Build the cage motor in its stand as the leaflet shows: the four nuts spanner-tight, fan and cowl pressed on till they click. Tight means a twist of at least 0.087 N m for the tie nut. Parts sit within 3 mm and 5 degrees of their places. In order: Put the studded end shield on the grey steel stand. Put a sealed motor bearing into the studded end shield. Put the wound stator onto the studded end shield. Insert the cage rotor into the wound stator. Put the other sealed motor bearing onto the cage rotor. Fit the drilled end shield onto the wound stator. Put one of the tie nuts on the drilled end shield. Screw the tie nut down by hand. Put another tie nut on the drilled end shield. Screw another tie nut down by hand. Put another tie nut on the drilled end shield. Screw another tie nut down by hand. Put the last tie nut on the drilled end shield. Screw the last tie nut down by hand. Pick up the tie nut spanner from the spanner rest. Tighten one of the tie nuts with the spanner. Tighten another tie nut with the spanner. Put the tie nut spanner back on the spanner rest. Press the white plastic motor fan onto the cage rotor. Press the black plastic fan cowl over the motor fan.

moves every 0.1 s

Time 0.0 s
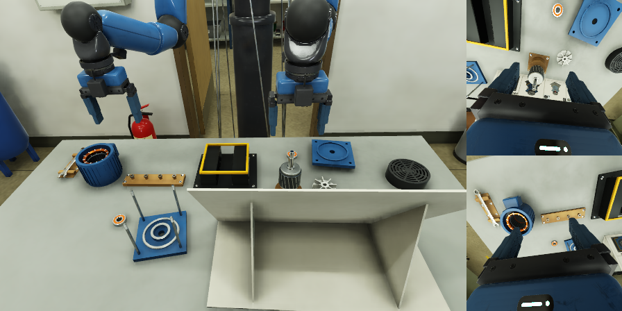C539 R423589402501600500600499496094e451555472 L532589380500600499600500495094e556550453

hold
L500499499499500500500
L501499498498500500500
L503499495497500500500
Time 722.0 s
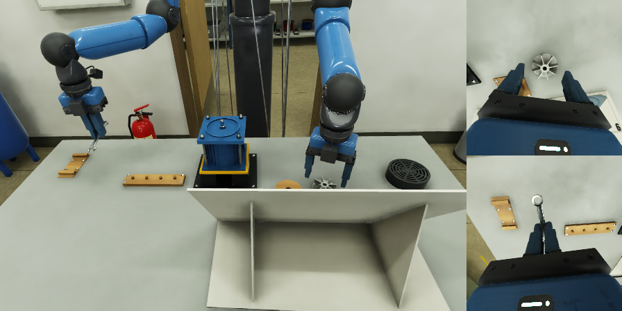C539 R400604409502600501600498504010e445543474 L552623376499600499590500455076e562538451

R470513504499503501500
R471512504499503501500
R469512505500504501500
R467513506500504500500
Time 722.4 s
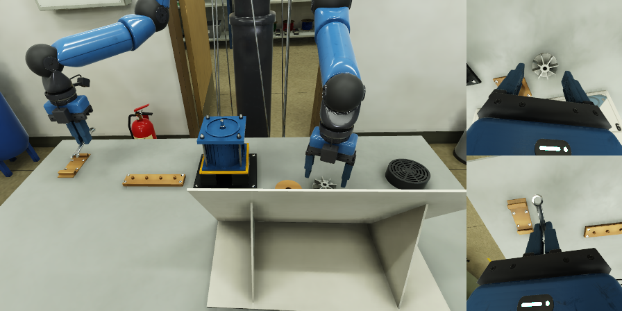C539 R386611411501600500600499498010e439541470 L552623376499600499590500455076e562538451

R466513505500504500500
R469514504500504501500
R477518503500503501500
R485522502
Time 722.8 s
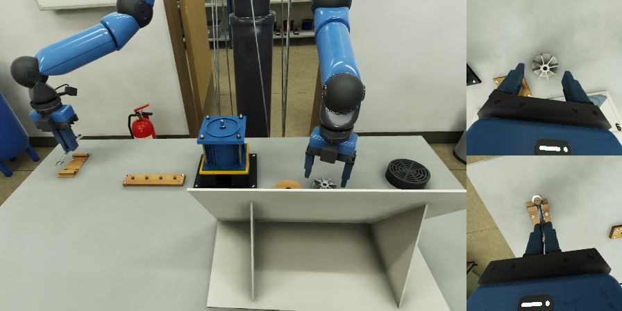C539 R374617413501600500600499493010e429537465 L552623376499600499590500455076e562538451

R493521501
R500518500
R501513500
R500507500
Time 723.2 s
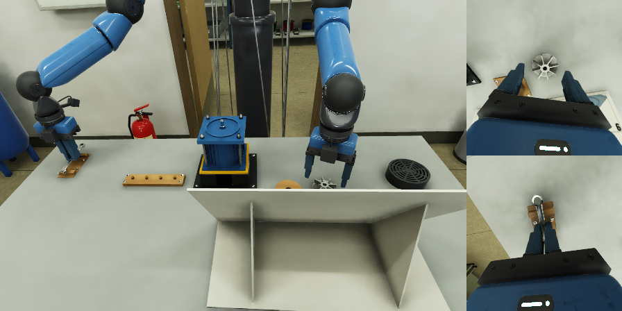C539 R371626413500600500600500493010e425533462 L552623376499600499590500455076e562538451

R500503500
hold
R500499500
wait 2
R500500500
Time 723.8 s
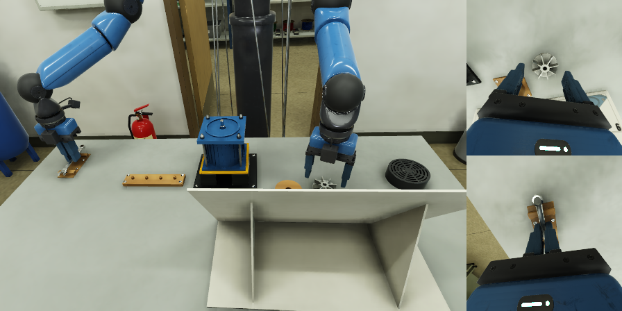C539 R371627413500600500600500493010e424533461 L552623376499600499590500455076e562538451

R500501500
R501502499
R501502499
R500502499
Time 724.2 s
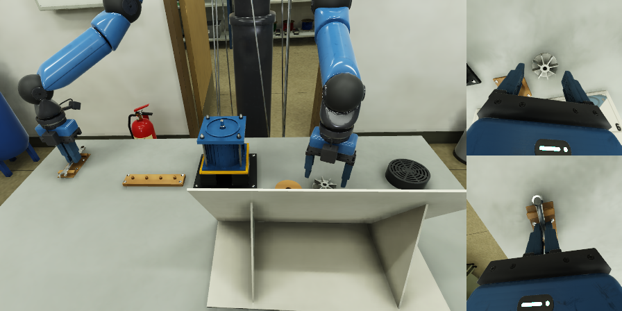C539 R371628413500600500600500493010e424533461 L552623376499600499590500455076e562538451

R500503499
hold
R501502500
hold
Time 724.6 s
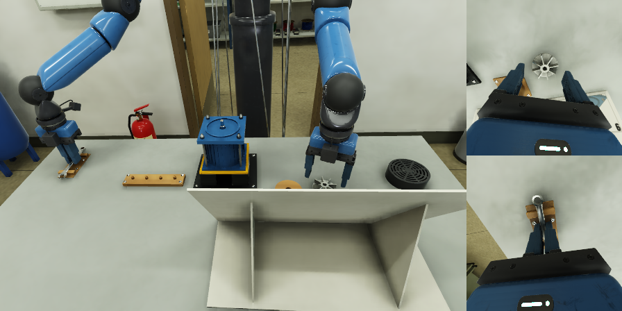C539 R371629412500600499600500493010e423532460 L552623376499600499590500455076e562538451

hold
R501502501501500499518
hold
hold
hold
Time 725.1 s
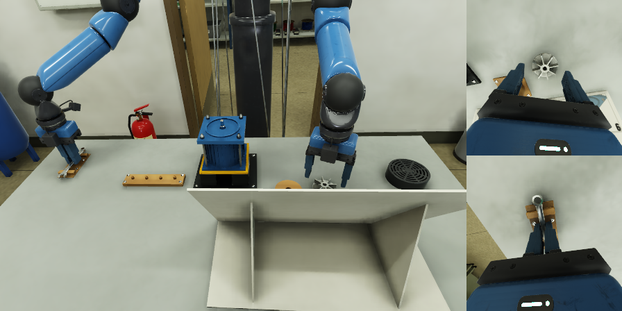C539 R371629412501600500600499492010e423532460 L552623376499600499590500455076e562538451

hold
hold
hold
R500499500
hold
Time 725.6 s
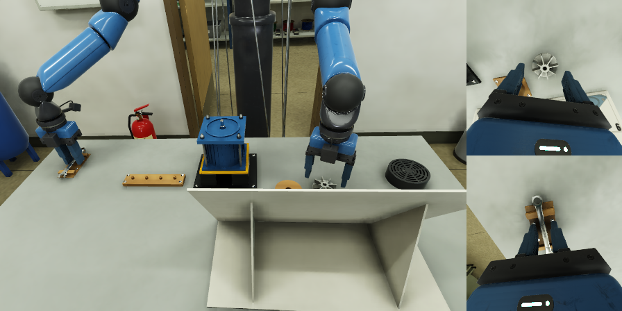C539 R372629412501600500600499493028e422531459 L552623376499600499590500455076e562538451

hold
hold
R500497500
R500493500
R500487500
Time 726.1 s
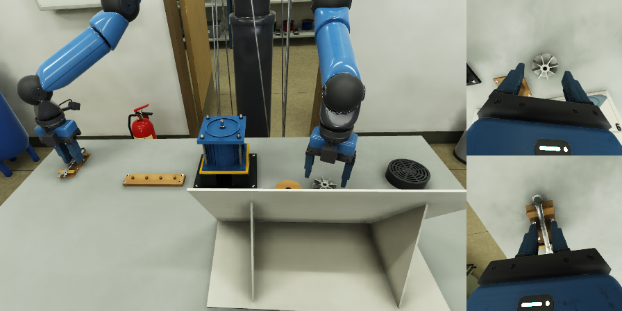C539 R371628412501600500600499493028e423532460 L552623376499600499590500455076e562538451

R502482499
R507480498500499500500
R514481498500497500500
R523484496500495500500
